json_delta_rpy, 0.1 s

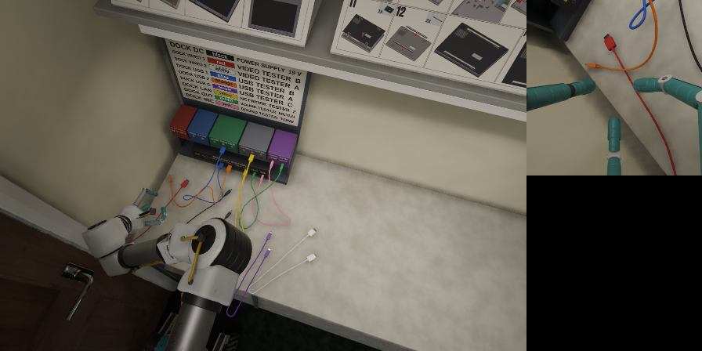R 551 169 127, 63 12 -77, -75 -14 -64, 48, tips 0 -30 199, 27 15 199, -27 15 200. Base. Camera 300 -313 1097, 44 15 -88, 34 -94 1

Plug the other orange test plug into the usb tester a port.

{"arm": {"position": {"x": 10.9, "y": 7.1, "z": -5.0}, "rotation": {"roll": 1.3, "pitch": 1.8, "yaw": 2.5}, "grip": 0.25, "thumb": {"thumb_x": 0.0, "thumb_y": -2.7, "thumb_z": 0.0}, "index": {"index_x": 2.1, "index_y": 1.3, "index_z": 0.0}, "middle": {"middle_x": -2.1, "middle_y": 0.5, "middle_z": 0.0}}}
